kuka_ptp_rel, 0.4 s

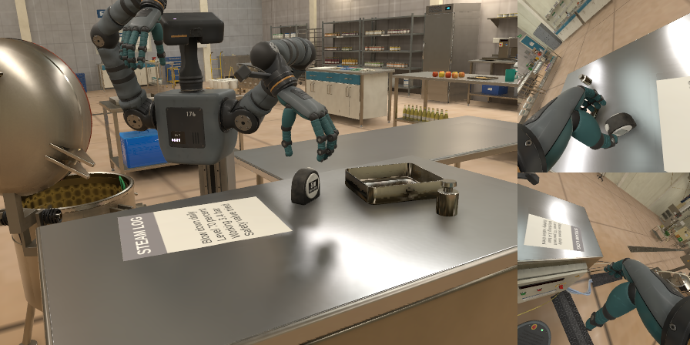R joints 156 9 -89 72 -63 104 -113, 323 32 1461, 0 0 -100, 100 0 0, 96, tips 15 -12 123, 21 106 124, 4 106 125, -13 107 122, -28 104 102. L joints -20 135 18 82 96 -82 81, 451 453 1276, 0 1 -100, -32 -95 0, 64, tips 15 -7 125, 21 -86 126, 4 -87 125, -12 -87 122, -27 -89 109. Torso joints 846. Camera 1368 670 1509, -91 -32 -28, -32 95 -4

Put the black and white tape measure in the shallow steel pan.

L: PTP_REL {A1 -1.40, A2 -2.22, A3 -1.74, A4 4.85, A5 -2.94, A6 3.36, A7 4.90}
L: GRIP(64.7)
